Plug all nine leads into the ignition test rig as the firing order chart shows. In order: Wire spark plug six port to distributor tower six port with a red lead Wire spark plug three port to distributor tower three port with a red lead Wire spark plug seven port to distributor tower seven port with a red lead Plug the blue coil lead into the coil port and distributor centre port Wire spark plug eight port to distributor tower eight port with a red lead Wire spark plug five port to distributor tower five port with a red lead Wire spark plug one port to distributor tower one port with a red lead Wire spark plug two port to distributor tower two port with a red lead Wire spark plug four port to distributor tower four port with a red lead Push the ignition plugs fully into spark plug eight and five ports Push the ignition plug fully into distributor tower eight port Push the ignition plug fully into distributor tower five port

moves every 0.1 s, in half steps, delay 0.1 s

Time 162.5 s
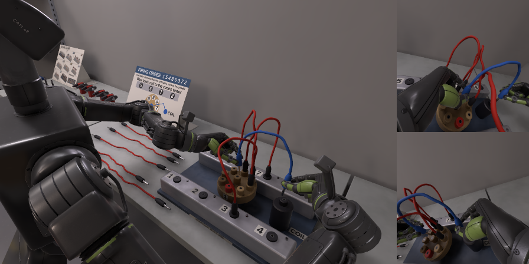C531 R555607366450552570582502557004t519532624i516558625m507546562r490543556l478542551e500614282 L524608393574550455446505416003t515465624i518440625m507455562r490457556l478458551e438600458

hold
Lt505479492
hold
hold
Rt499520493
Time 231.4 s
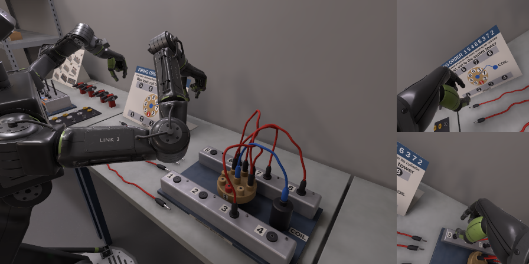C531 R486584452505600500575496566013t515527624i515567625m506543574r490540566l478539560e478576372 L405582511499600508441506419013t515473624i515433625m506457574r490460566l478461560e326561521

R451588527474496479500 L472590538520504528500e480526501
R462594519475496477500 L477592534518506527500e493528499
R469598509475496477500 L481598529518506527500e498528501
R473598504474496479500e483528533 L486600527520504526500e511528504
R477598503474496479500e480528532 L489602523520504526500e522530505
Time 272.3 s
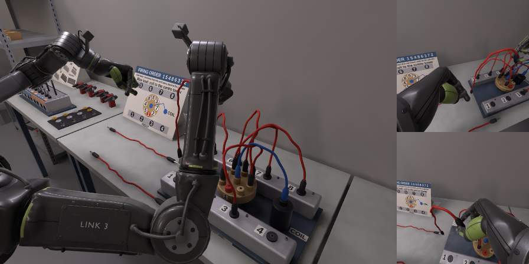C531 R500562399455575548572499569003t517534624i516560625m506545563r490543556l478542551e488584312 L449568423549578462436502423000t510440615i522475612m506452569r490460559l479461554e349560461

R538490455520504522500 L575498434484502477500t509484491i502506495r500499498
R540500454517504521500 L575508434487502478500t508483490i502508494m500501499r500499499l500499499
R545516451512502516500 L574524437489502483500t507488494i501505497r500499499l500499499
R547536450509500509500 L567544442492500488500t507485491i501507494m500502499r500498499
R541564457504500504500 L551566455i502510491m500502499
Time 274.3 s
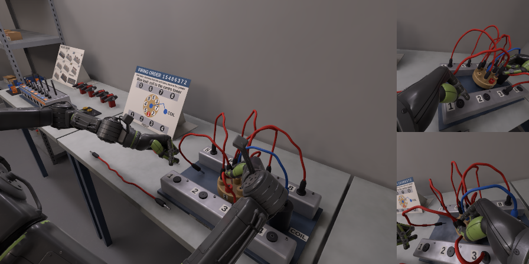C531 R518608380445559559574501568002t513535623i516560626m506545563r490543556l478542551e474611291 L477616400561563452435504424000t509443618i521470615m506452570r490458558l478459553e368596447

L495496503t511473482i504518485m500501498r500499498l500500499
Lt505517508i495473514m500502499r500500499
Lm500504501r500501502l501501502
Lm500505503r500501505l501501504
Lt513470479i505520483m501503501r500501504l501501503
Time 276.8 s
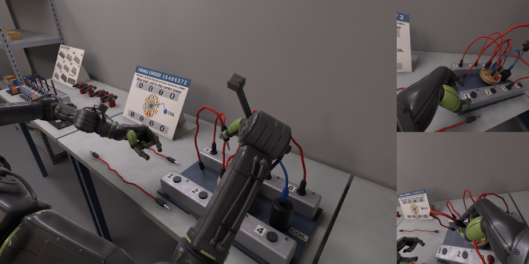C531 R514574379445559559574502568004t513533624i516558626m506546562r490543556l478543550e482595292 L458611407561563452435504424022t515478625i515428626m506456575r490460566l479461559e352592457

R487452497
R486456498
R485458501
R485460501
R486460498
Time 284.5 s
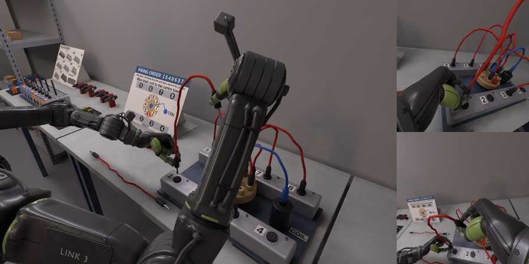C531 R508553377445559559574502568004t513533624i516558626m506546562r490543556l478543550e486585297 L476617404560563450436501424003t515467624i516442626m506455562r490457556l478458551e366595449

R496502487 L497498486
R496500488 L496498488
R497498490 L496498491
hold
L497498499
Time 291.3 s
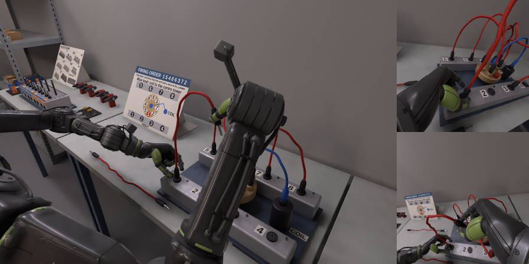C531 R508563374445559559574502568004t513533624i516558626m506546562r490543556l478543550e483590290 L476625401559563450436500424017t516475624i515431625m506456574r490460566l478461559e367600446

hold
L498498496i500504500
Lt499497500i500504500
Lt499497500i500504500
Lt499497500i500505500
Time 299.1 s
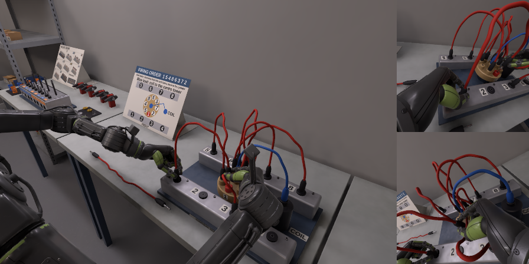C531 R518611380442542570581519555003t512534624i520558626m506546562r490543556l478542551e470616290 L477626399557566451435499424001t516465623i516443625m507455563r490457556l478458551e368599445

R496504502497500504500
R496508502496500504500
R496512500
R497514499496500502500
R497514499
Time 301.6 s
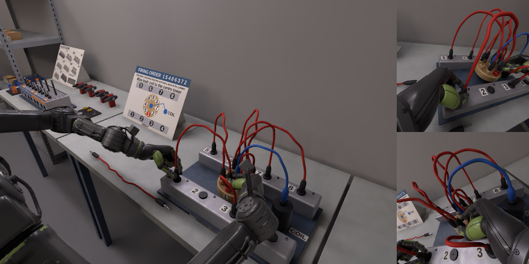C531 R519617381445542572582510556002t514535624i517559626m506545563r490543556l478542551e466621291 L477626399557566451435499424001t516465623i516443625m507455563r490457556l478458551e368599445

R496518500
R496526500
R494532501498500501500
R494534501
R495532503
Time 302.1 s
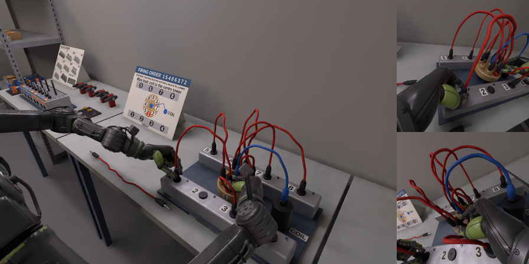C531 R519620381445541573582509556002t515535624i517559626m506545563r490543556l478542551e465622292 L477626399557566451435500424001t516465623i516443625m507455563r490457556l478458551e368599445

R495530503
hold
R495522503
R495514503
R495506503
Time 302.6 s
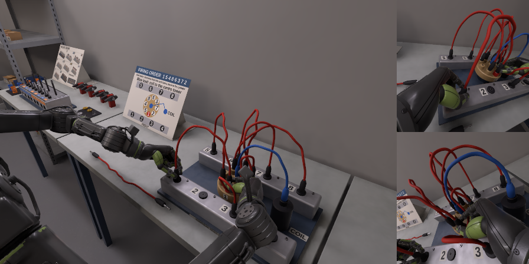C531 R519620381445541573582509556002t516535624i517559626m506545563r490543556l478542551e465622292 L477626399557566451435500424001t516464623i516442625m507455563r490457556l478458551e369599445

R495500503
hold
R496502500
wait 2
R496508500 L495496503
R496516502 L495502503
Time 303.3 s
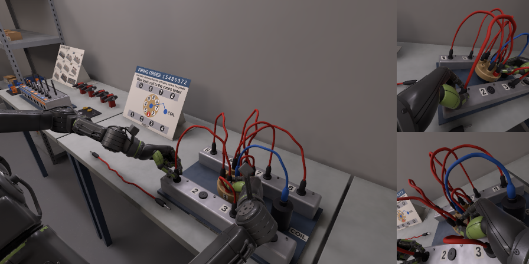C531 R519620381445542573582510556002t514535624i517559626m506545563r490543556l478542551e465622292 L477626399557566451435499424001t517465623i516443625m507455563r490457556l478458551e368599445

R496524502 L495508503
R496530502 L496514502
R496532502 L496516502
R495532503t505543476i508456472 L496516502t505470486i506531483
Rt503533485i505465481m500500502r500499502l500499501 L496514502t501489497i501512496
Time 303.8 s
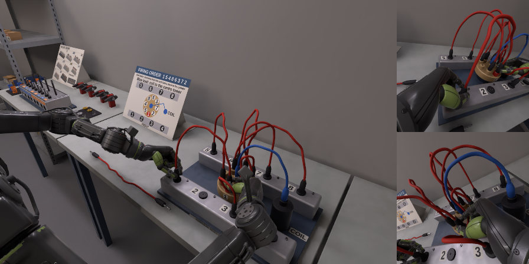C531 R519621381446541574582508556002t516535624i517559626m506545563r490543556l478542551e465622292 L477627399558565451435501424001t518464623i516442625m507455563r490457556l478458551e368601444

R495526503t500511496i501488494m500500504r500498506l501498505 L496510502t499501500i499499500
R495520503t499495500i499505499m500498508 L496506502t499503500i499497500
R495512503t498493500i498508499m500499508r500499504l501498507 L496498502t500504500i500496500
R498496496t497492500i498509500m500500507r500500502 L492482506t498507500i500494499m500502503r500502504l500502504
R505480487t496492500i497509500m500500502r500500502 L483470511t497507501i500494500m500501503l500501503e493478517
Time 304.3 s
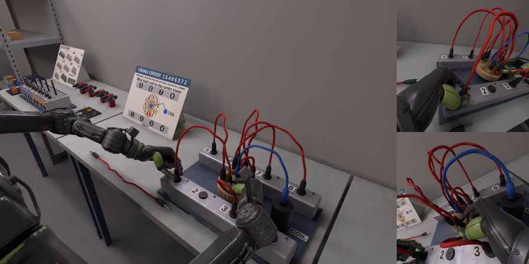C531 R519622381445541572582510556005t518532624i517560624m506543571r490541562l479539557e465622292 L477627400557566451435499424007t518469623i516438625m507455563r490457556l478458551e368600445

R512462479499500498500t496492500i496510501m500500502r500500502e518476487 L474462515t497504501i499497500m500501507r500502507l501502506
R519450471498500496500t497491501i497511501r500500502 L469452518504500503500t498501501m500501507l500501503
R523434469494498492500t497490501i497511502 L469436520505500506500t499499500m500500506r500500502l500500503
R524422472488498490500i497511502r500499501 L470422521507500510500m499500505r500500502l500500502
R523410473486496485500t498490502i497511502r500499501 L469410524511500513500m499500502r500500502e496414524
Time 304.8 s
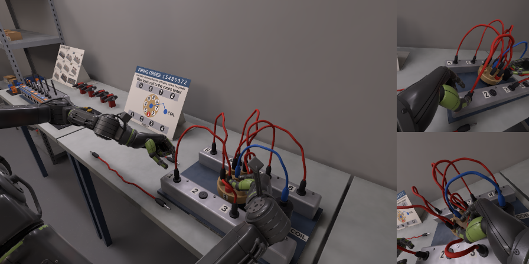C531 R524609375446547570582509557010t514529623i515565625m507543574r490541565l479539559e472612288 L470614405556569453436499423013t515473624i515434625m507457572r490459563l478460557e364588452

R521404474482496482500t499492501 L466406526514500515500m500500502e498408519
R521400474481496480500i498506500r500500501 L462402528515500517500r500500502l501500501e494412514
R521400474481496480500t501502500i499501500 L460404531514500520500
R517404480481494480500t502506500i500498500 L456406537513500518500r500501501
R509412487482496482500i501494500 L453410541512502516500l500500501
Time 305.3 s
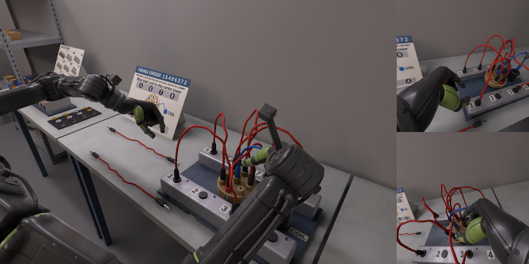C531 R531584367453566558581505559022t513522625i514574626m507543574r490540566l479539559e482591290 L460589413544582463436499423013t515473624i515434625m507457574r490459566l479460559e361565456

R499422498482496482500i501493499 L447424551512500516500e466436508
R487436511485496483500t501502500 L441438561514500515500
R474450528484496481500 L436452569514500515500
R463464543482496482500 L434466575513500518500
R452480561481496480500 L434482579513500518500
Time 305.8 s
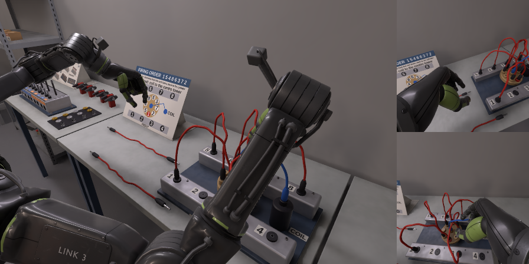C531 R531569368462580546579502561013t515527625i515567625m507543574r490541566l479539559e487582297 L446573428532591473436500423013t515473624i515434625m507457574r490460566l479461560e351554459

R441494576480494478500 L436494578516500519500
R433506582480494478500 L436504578516500519500e453492508
R432514583479496479500 L438512577516500519500e450494507
R430524584479496479500 L439520575517500521500
R429530582480494478500 L441526574517500521500
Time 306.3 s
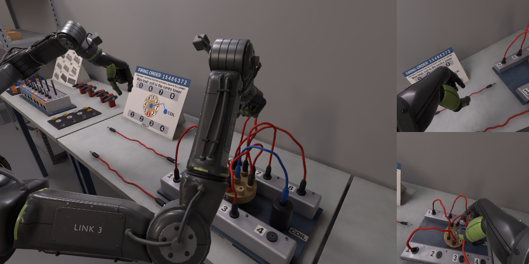C531 R514570390480595525576499565013t515527625i515567625m507543574r490541566l479539559e489580314 L427573452514598488436499423013t515473624i515434625m507457574r490460566l479461560e334552462

R431536581480494478500 L445534574516498519500
R432542578479494479500 L449542572516498519500
R433548577479494479500 L450550567517500521500
R436554574480494478500 L453554563517500521500
R439560570480494478500 L456556560518500518500e474514502
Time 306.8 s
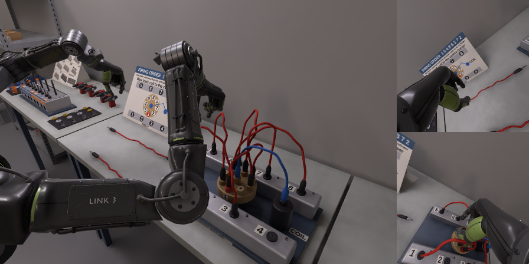C531 R497582412499600505572497569013t515527625i515567625m507543574r490541566l479539559e486581334 L412585473494600503437499422013t515473624i515434625m507457574r490460566l479461560e324557463

R444566568479496479500 L457560557518500518500
R448568561481496480500 L459562552515500517500
R450564552484496481500 L465562546512500516500
R464548536487496487500 L477546531511500513500
R478532522491498491500 L486528518509500509500
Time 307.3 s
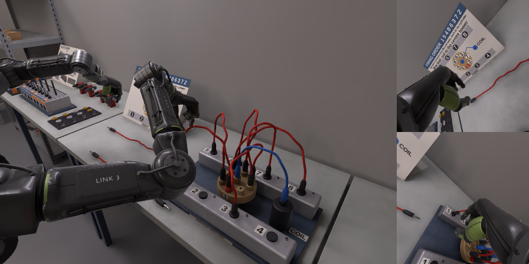C531 R484599427516598488569497572013t515527625i515567625m507543574r490541566l479539559e480584349 L401600488479597516437499422013t515473624i515434625m507457574r490460566l479461560e319561464

R491514509 L494512505
hold
R500498496
hold
hold
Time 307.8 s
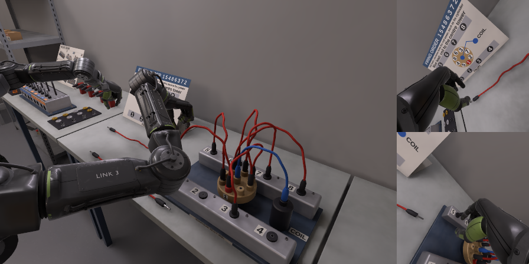C531 R481603430520597485568497573013t515527625i515567625m507543574r490541566l479539559e478585353 L399605490475595519437499422013t515473624i515434625m507457574r490460566l479461560e319563464

hold
R503498496 L503498496
hold
R502498495 L502498495
hold
hold
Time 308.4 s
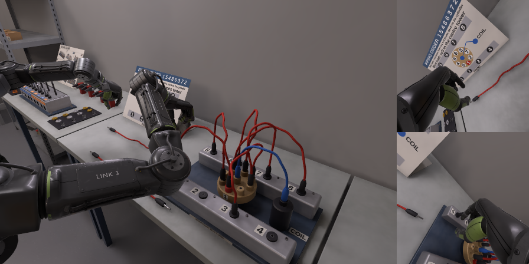C531 R482603430520597485568497573013t515527625i515567625m507543574r490541566l479539559e478586352 L400605490475595519437499422013t515473624i515434625m507457574r490460566l479461560e319563464

R499498498
R496504502499498498500 L496502502503500501500
R493512508496498496500 L493512508504500503500
R484528517491498491500e488496521 L486528518506498508500
R476544528488498488500e477502536 L477546531510498511500
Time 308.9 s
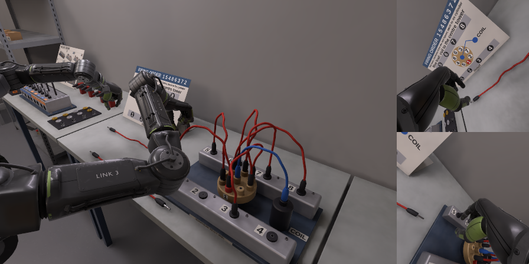C531 R481606432523596482567498574013t515527625i515567625m507543574r490541566l479539559e478586353 L399607492474594521437500422013t515473624i515434625m507457574r490460566l479461560e319563464

R469560537486496485500 L470558539512500514500
R464572540482494482500 L466566544513500518500
R464574540481496480500 L465570546515500517500e498522501
R465572542483496479500 L468572547514500515500
R465568537485496483500 L470566544514500515500
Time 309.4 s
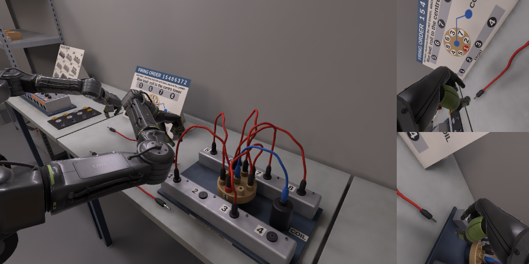C531 R473624442538587468564499576013t515527625i515567625m507543574r490541566l479539559e468589366 L390624504460586531438499422013t515473624i515434625m507457574r490460566l479461560e318569464

R468560529487496487500 L474560537513500513500
R477546520492496488500 L480546528509500509500
R484530512496498493500 L487528515504500504500
R493516504 L494512505504502503500
R497504499500498500500
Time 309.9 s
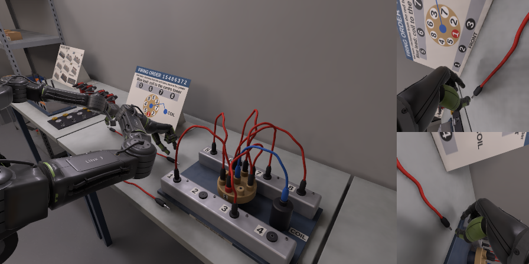C531 R466637449548579461563500578013t515527625i515567625m507543574r490541566l479539559e455594376 L384638513452579538438500422013t515473624i515434625m507457574r490460566l479461560e319575464

hold
R501498497500500500500
L499498498
hold
R498502496 L499502498
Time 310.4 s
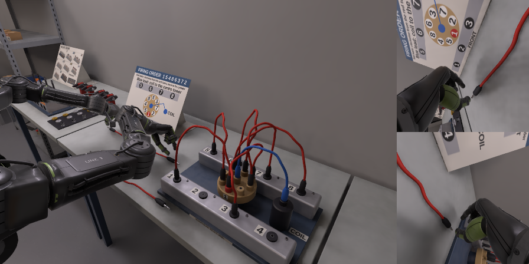C531 R466637449548579462562500578013t515527625i515567625m507543574r490541566l479539559e454594376 L384638514452579539437500422013t515473624i515434625m507457574r490460566l479461560e319576464

R496510496 L498508496
R493522495 L498520496
R493532495 L498532496e509508500
R493538495e492508502 L498536496
R496534496e495498503 L499530498
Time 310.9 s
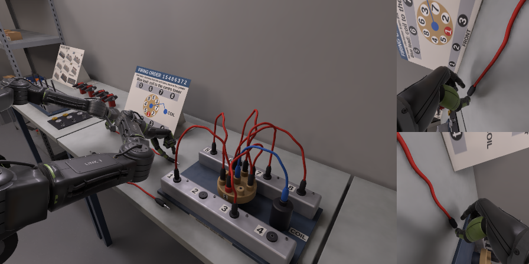C531 R464645449548579461562500578013t515527625i515567625m507543574r490541566l479539559e452597376 L383645514452579539437500422013t515473624i515434625m507457574r490460566l479461560e320578464

R498524496t500506500i501495500e496496504 L498522496t500496500i500504500
R498514496 L501512497
Ri500495500 L501504497t500496500i500504500
Rt500506500i500494500 Lt501496500i501505500
R501502497t500506500i500494500 Lt501496500
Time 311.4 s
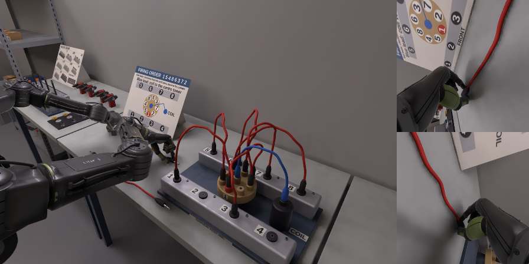C531 R464648449548579462562500578005t514533625i515563626m507543574r490541566l479539559e452597377 L383648514452579539437501422008t514469624i515436626m507457574r490460566l479461560e321579464

Rt501502499i501497499 Lt501496500i501506500
R500494496t502518493i503482493m500500499r500500499l500501499 L500496496t501501500i501507500
R498482496t505534483i507467483m500500497r500500497l500500498 L500484496t501499500i501503499
R497464499t505538480i507464480l501500497 L502466495t502482494i503518493m500500498r500499499l500500499
R496450500t504531486i506470485m500500497r500500497l501500497 L504446494t503467486i505528486m500500497r500500497l500500497
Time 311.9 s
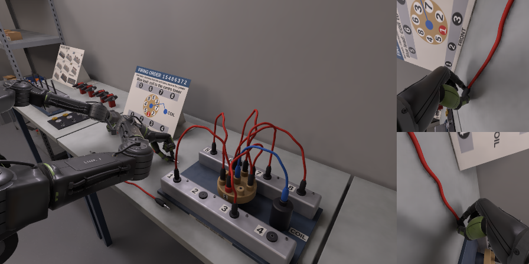C531 R464645449548579462562500578001t515536624i515561625m507544572r490540564l479539558e453595377 L383645514452579539437500422005t515468625i516441626m507457574r490460566l479461560e320578464

R495450498t503522491i504477490m500500497r500500497 L504444494t502474490i504521491l501500497
R497460499t503519493i504479492m500500497r500500497l500500498 L502456495500498500500t502478492i503519492m500500497r500500497
R499476498t503520492m500500497r500500497l500500498 L503474496m500500497r500500497l501499498
R500488500i501479491m500500497r500500497l500500498 L503488496t506480493i500520491m500500497l501500498
Li504520492m500500497r500500497l500500498
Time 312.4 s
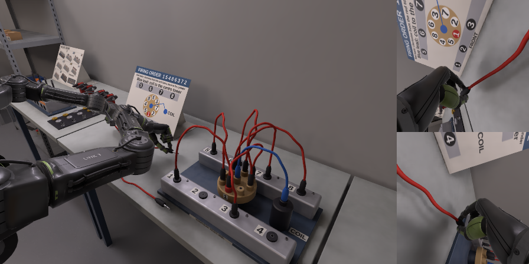C531 R463636449548579462562500578001t514536624i521561626m507544568r490540560l479539554e454592377 L384636513452579538438500422002t512466624i516440625m507457569r490460562l479460556e319575464

Rt506519493m500500497r500501497l500501498 Lm500500497r500500497l500500498
R500496496502500499500
Lm500500497r500499498l500499498
Ri502480492m500501498r499501499l500501499
hold
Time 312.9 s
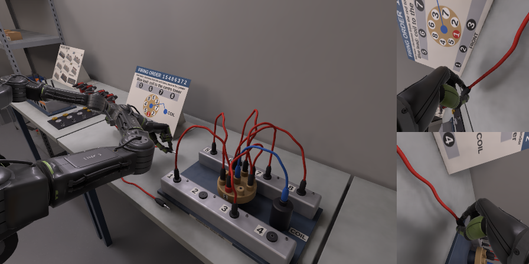C531 R463636449548579462562500578003t516534624i516560625m507544564r490541557l479540552e454592377 L384636513452579538438500422003t514466624i517441626m507456565r490459558l479459553e319575464

Lt505479492m500499498r499499499l500499498
Rt502521492r500502499l500501499
hold
Lr500499499
hold
